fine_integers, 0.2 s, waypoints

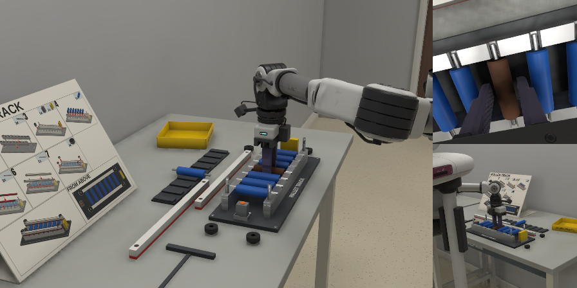R 635 -88 869, 1 0 -100, -42 -91 0, 30. Base. Camera 812 1077 1354, -4 -94 -34, -100 4 -1
63522,-8777,86926,-30652,6762,-82,3014,0,0,0

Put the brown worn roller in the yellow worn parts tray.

63531,-8771,86940,-30652,6761,-85,14,-10,-3,-3
